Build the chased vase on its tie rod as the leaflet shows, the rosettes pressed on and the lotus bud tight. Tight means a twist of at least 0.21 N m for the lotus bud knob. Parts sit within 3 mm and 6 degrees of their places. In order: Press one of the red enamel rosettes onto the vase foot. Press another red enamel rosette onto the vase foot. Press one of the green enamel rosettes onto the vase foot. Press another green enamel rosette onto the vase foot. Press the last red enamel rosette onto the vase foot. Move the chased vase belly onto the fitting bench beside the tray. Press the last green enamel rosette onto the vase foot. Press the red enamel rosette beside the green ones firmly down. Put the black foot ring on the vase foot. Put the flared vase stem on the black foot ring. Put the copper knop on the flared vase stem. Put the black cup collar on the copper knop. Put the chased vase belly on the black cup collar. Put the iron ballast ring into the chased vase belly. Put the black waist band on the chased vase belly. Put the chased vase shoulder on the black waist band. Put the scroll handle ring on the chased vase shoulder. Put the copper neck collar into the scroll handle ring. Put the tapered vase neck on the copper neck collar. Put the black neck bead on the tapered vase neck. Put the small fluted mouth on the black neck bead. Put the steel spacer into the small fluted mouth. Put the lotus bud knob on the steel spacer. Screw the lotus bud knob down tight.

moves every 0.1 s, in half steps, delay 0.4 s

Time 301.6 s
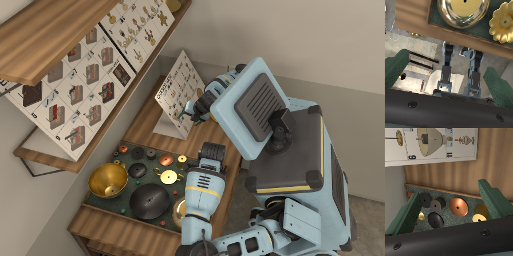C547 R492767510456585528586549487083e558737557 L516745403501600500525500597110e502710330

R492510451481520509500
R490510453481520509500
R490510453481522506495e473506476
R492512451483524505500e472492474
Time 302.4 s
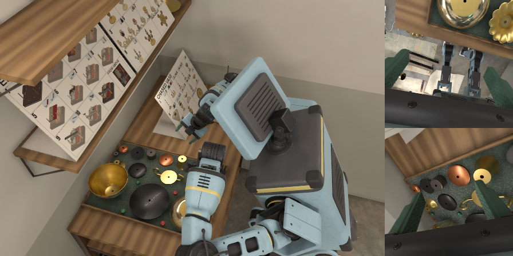C547 R488772489454587519569548446074e545741547 L516745403501600500525500597110e502710330

R492512454483524502500
R493514456484526503500e475510469
R491512457484526503495e478498469
R490512455484524503500
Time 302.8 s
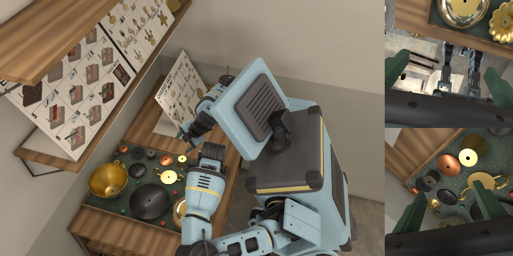C547 R486774479456588517556542429068e539740540 L516745403501600500525500597110e503710330

R492512454484524503497
R492516454484524503500
R490514455484526503500
R490514455483526502500
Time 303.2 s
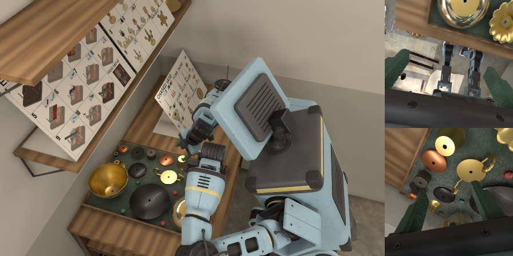C547 R485777471458589515542534416063e535741535 L516745403501600500525500597110e502710330

R490512458484524503495
R490514458484524503500
R490516458484526503497
R490516458484526503500
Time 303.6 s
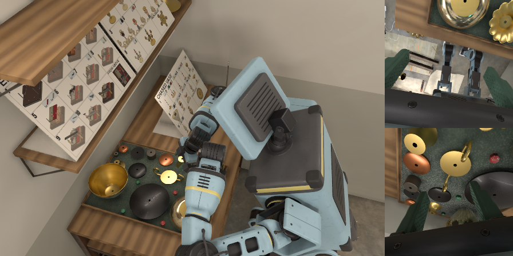C547 R483780460459590512522522405060e530745525 L516745403501600500525500597110e502710330

R491516460484524503500
R491514465484522503500
R493514471487518503500
R494510478491512502500
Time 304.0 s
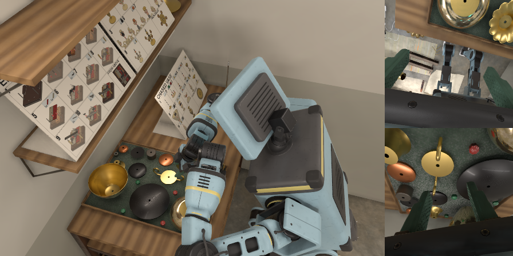C547 R480784450459591509503511401052e527749517 L516745403501600500525500597110e502710330

R497506487494508500503
R499502493497504500500
R500500497498502501495
hold
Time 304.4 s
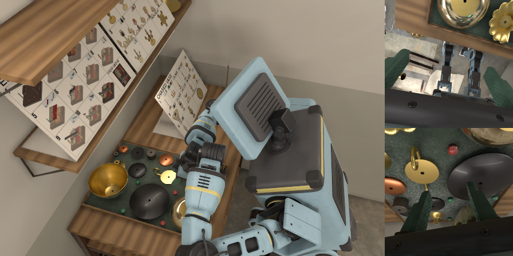C547 R479786444458591506489502401052e525753512 L516745403501600500525500597110e502710330

hold
hold
hold
R499508498
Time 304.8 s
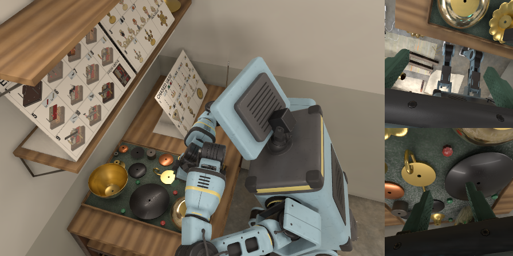C547 R479787443458591506487500401049e525753511 L516745403501600500525500597110e502710330

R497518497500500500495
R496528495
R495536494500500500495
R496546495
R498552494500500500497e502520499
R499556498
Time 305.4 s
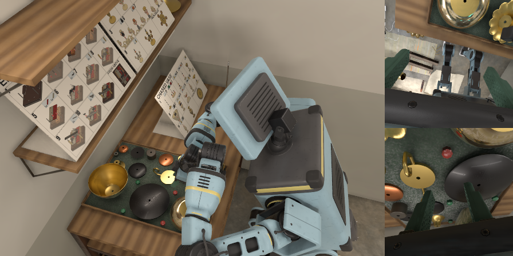C547 R478790442458591506487500401044e526755511 L516745403501600500525500597110e502710330

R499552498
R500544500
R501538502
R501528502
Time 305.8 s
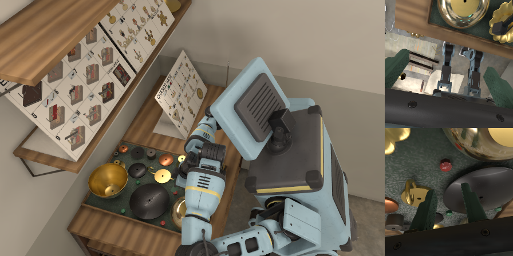C547 R478801441458591506487500401036e526760510 L516746403501600500525500597110e502711330

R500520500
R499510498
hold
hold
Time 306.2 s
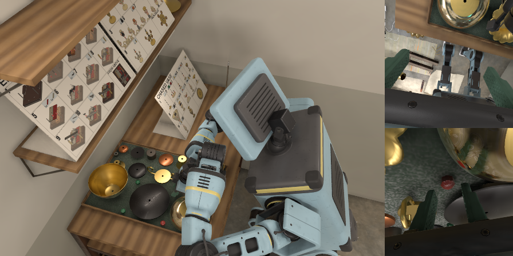C547 R478809442458591506487500401036e527764510 L516745403501600500525500597110e502711330

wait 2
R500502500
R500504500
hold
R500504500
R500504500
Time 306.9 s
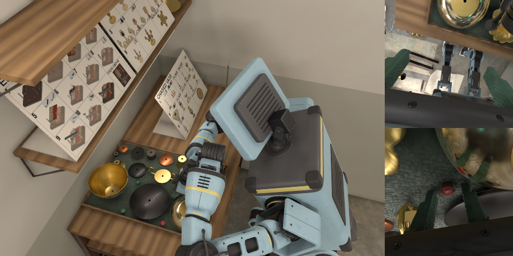C547 R477811441458591506487500401036e527765510 L516745403501600500525500597110e502711330

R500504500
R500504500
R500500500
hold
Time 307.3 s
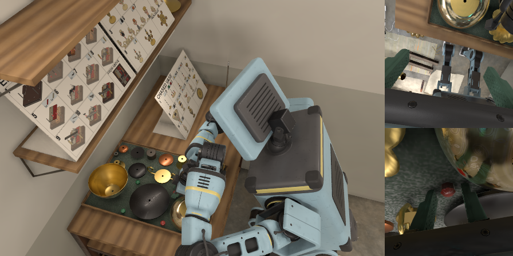C547 R477811441458591506487500401036e528765510 L516745403501600500525500597110e502711330

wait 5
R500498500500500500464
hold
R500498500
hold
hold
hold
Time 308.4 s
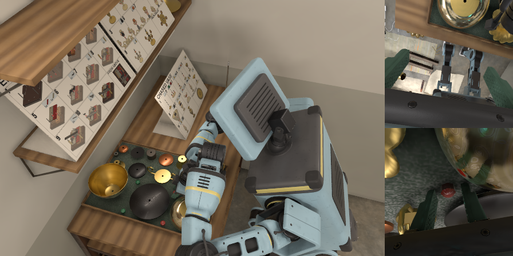C547 R477811441458591506487500401021e528765510 L516745403501600500525500597110e502711330

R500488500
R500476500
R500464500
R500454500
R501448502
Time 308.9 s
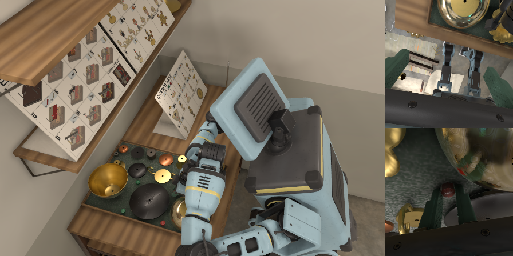C547 R477810441458591506487500401020e527765510 L516745403501600500525500597110e502711330

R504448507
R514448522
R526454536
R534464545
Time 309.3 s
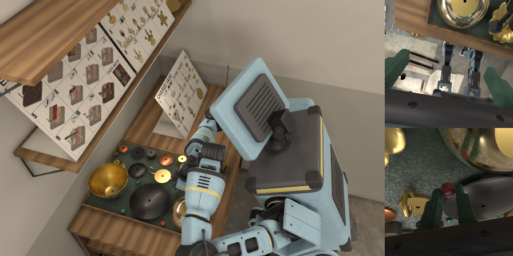C547 R478801441458591506487500401020e526760510 L516745403501600500525500597110e502711330

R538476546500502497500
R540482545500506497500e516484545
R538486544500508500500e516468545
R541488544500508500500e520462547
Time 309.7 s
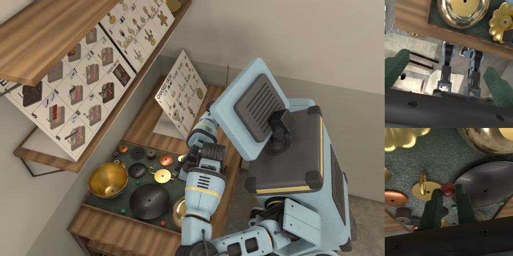C547 R483791448458590506487500401020e528756518 L516745403501600500525500597110e502711330

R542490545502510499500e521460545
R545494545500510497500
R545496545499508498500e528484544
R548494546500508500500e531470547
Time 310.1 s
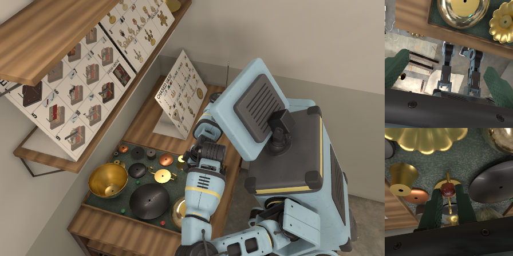C547 R491788458458590507482500402020e532751528 L516745403501600500525500597110e502711330

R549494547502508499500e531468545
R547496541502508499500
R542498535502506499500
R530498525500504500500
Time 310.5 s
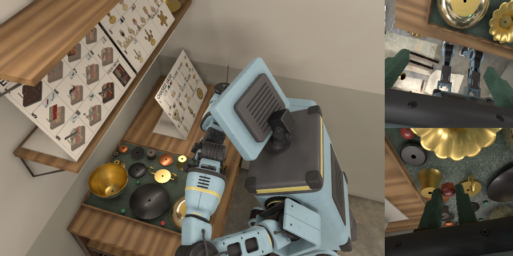C547 R500787467459591510476500403020e536747535 L516745403501600500525500597110e502711330

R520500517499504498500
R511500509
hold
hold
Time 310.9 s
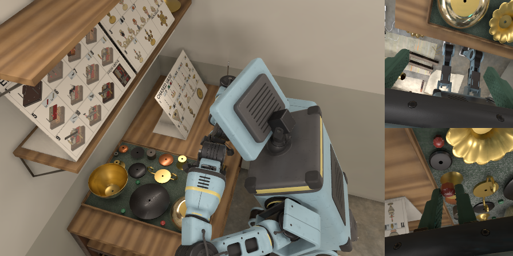C547 R510786476460591512471500404020e543743545 L516745403501600500525500597110e502711330

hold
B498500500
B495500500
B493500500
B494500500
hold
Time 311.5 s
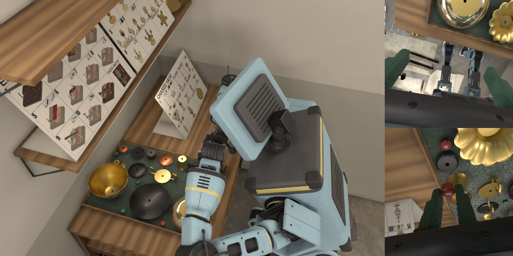C547 R512786477460591512470500405020e545743546 L516745403501600500525500597110e503711330

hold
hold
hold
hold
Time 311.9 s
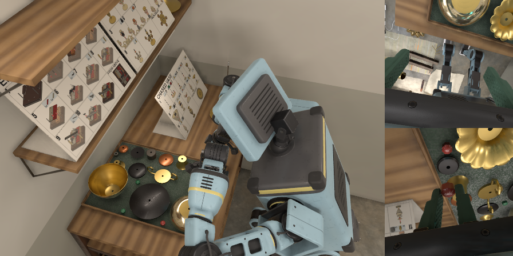C547 R514785476460591512470500405020e547743545 L519745403501600500525500597110e505711330

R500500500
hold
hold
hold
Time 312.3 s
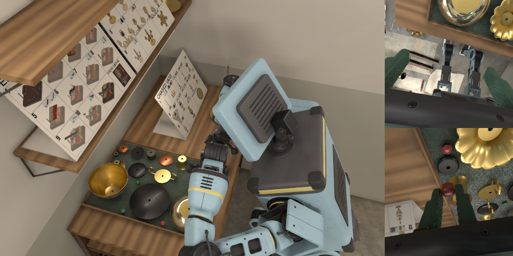C547 R514786476460591512470500405020e547743545 L518745403501600500525500597110e505711330

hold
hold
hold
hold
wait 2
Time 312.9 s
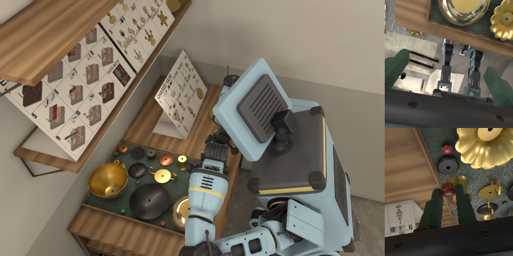C547 R514786476460591512470500405020e547743545 L518745403501600500525500597110e505711330

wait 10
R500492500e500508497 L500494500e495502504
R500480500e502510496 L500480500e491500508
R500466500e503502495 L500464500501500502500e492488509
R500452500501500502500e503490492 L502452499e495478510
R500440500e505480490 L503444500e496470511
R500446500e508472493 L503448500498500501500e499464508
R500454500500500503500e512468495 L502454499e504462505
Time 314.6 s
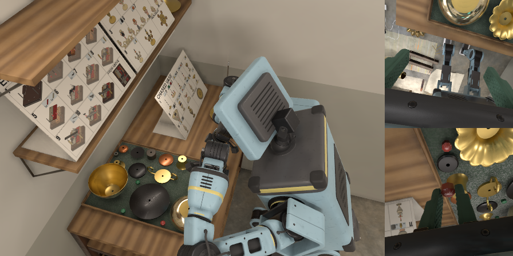C547 R514781476460591512470500405020e547744545 L518741403501600500525500597110e504710331

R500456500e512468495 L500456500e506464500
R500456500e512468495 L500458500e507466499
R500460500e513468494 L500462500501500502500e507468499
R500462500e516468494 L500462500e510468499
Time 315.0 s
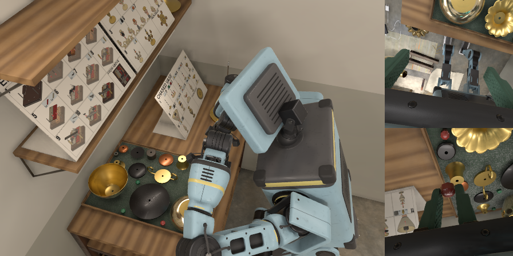C547 R514769476459590513470500405020e549738543 L519729402500600500525500597110e504702333

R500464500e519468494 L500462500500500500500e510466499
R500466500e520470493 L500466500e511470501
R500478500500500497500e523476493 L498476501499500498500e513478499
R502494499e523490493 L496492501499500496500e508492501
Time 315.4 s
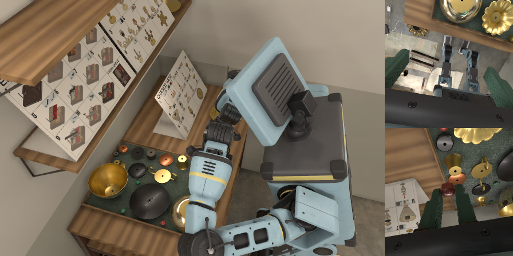C547 R514760476459590513470500405020e552731542 L519720402499600500525500597110e505695333

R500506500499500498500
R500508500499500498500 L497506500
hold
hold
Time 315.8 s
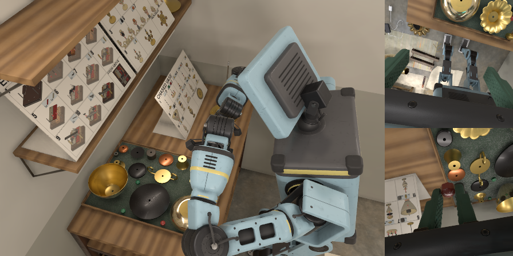C547 R514755476460591513470500405020e557726540 L519715403501600500525500597110e508690333

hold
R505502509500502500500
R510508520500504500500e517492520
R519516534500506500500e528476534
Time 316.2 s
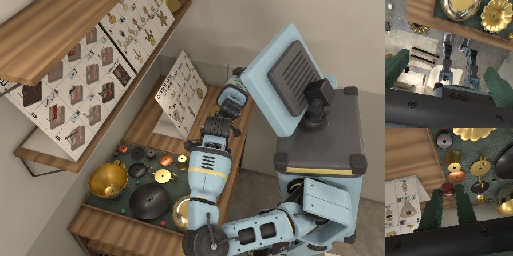C547 R514756476460591512470500405020e557727541 L518716403501600500525500597110e508691333

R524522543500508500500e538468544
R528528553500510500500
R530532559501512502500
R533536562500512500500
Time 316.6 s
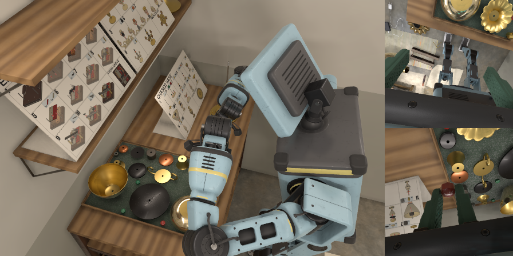C547 R516758480461591513467500406020e561725545 L518716403501600500525500597110e508691333

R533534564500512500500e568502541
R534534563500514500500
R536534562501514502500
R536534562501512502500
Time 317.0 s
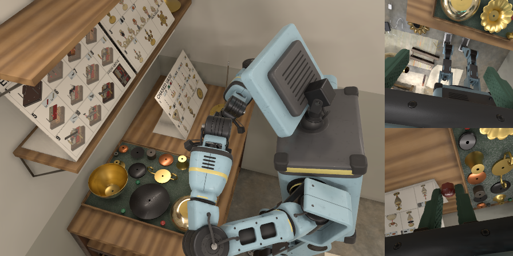C547 R522765493462591517460500409020e573725554 L518716403501600500525500597110e508691333

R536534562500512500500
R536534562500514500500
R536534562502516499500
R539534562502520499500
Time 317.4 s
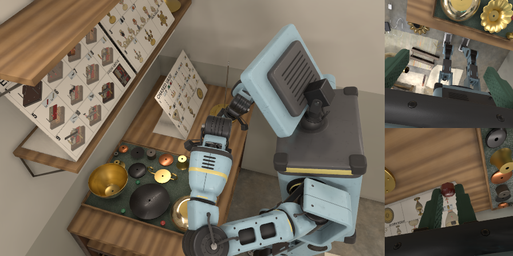C547 R530773506463590521451500413020e589725562 L518716403501600500525500597110e508691333

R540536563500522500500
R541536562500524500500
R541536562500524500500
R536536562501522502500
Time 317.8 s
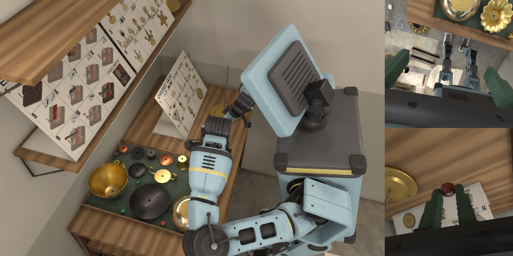C547 R538780520466591525440500420020e605724566 L518716403501600500525500597110e508691333

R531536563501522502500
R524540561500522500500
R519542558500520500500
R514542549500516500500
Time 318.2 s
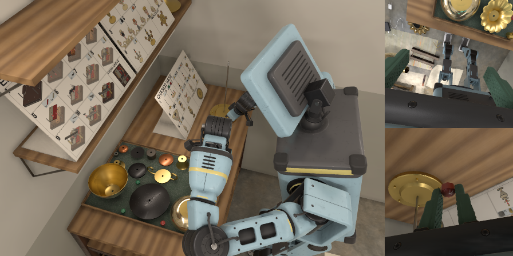C547 R546789534471590531427500431020e618721567 L518716403501600500525500597110e508691333

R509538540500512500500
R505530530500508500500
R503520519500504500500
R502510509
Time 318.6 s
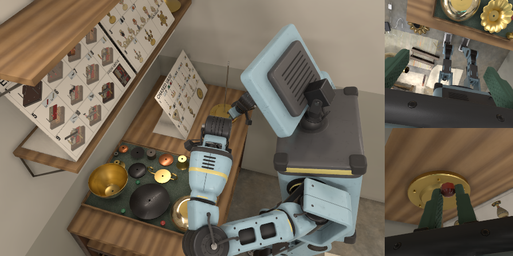C547 R551798546476590535418500443020e623719567 L518716403501600500525500597110e508691333

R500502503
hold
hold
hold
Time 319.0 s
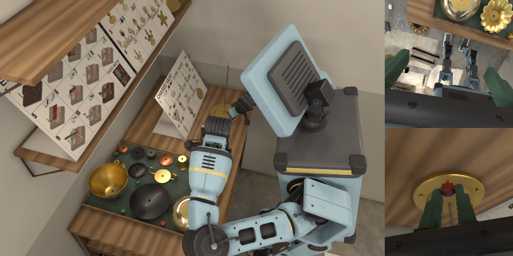C547 R552803551477591536416500446020e624720567 L518716403501600500525500597110e508691333

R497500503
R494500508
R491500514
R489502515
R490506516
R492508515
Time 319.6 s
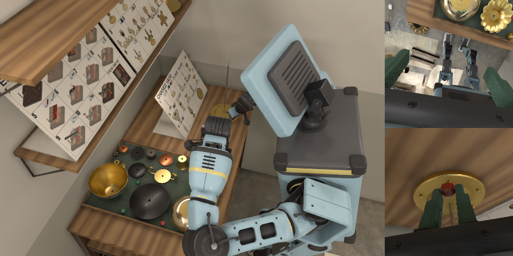C547 R551803551477591536416500446020e624720567 L518715403501600500525500597110e508691333

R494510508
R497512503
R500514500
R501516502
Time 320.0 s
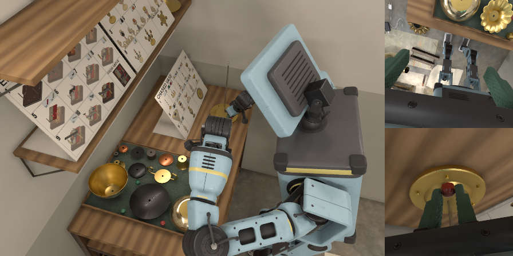C547 R549804555477591536416500446020e623720567 L518716403501600500525500597110e508691333

R501514502
R500508500
hold
hold
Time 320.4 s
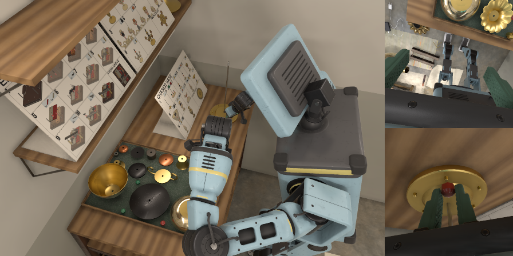C547 R548806555477591536416500446020e622721567 L518715403501600500525500597110e508691333

hold
R500502500
R502504499
R502504499
R500504500
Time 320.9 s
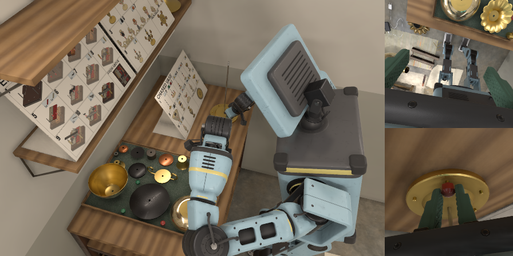C547 R548808556477590536416500446020e622722567 L518715403501600500525500597110e508691333

R500504500
hold
R500502500
R500504500
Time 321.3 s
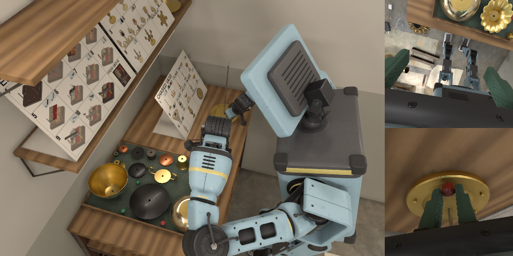C547 R549809556477591536416500446020e622722567 L518715403501600500525500597110e508691333

R500504500
R500504500
hold
R500502500
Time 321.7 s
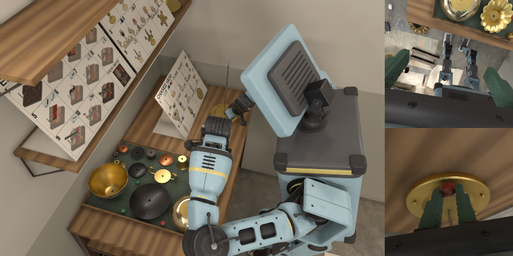C547 R549809555477591536416500446020e621723567 L518715403501600500525500597110e508691333

R500504500
R500504500
R500500500
hold
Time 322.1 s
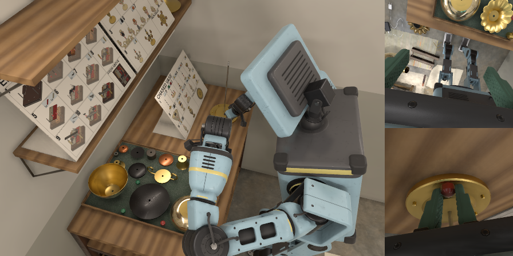C547 R549810555477590536416500446020e621723567 L518715403501600500525500597110e508691333

hold
hold
hold
hold
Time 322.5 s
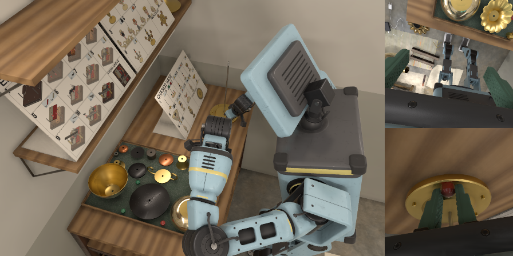C547 R549810556477591536416500446020e621723567 L518716403501600500525500597110e508691333

hold
R500502500
R500508500
R500514500
R500516500
hold
R500514500
hold
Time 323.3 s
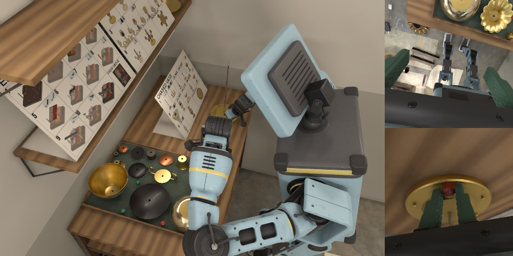C547 R549810556477590536416500446020e621723567 L519715402501600500525500597110e508691333

R500512500
hold
hold
hold
hold
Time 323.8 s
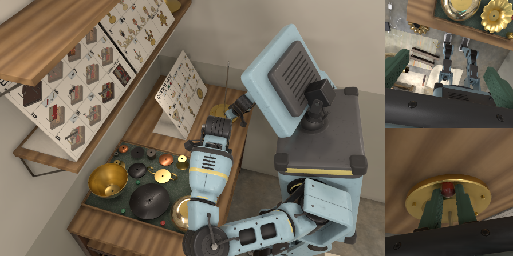C547 R549810556477590537416500446020e621723567 L519716402501600500525500597110e508691333

R500510500
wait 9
R500506500
R500504500
R500502500
R500498500
hold
hold
hold
hold
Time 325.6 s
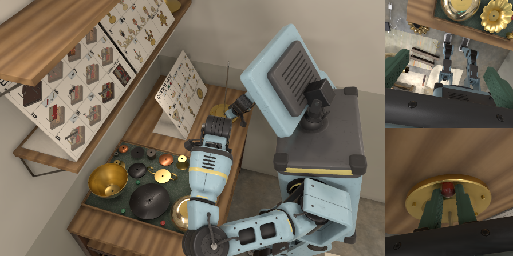C547 R549810556477590536416500446020e621723567 L518715403501600500525500597110e508691333

hold
hold
hold
R500500500
hold
hold
hold
R500500500500500500514
R500500500500500500510
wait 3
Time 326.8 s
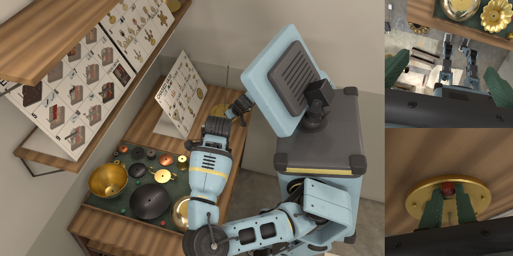C547 R548810556477590536416500446029e621723567 L518715403501600500525500597110e508691333

hold
R502496499
R503484497
R503470495
R504460489500496500500
R498456480501490502500
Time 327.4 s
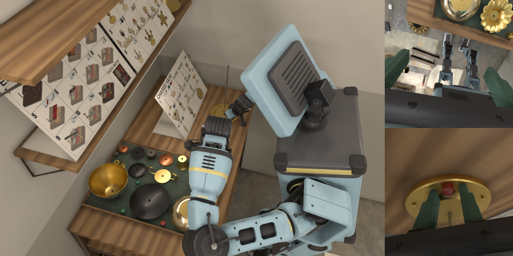C547 R549810556477591536416500446030e621723567 L518715403501600500525500597110e508691333

R491452463501480502500
R485452444501472502500
R482458434501472502500
R483468438501476502500
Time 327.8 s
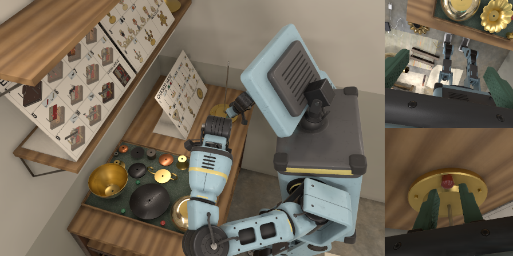C547 R549803554476590536417500444030e624720567 L518715403501600500525500597110e508691333

R488484465501486502500
R496496490
hold
hold
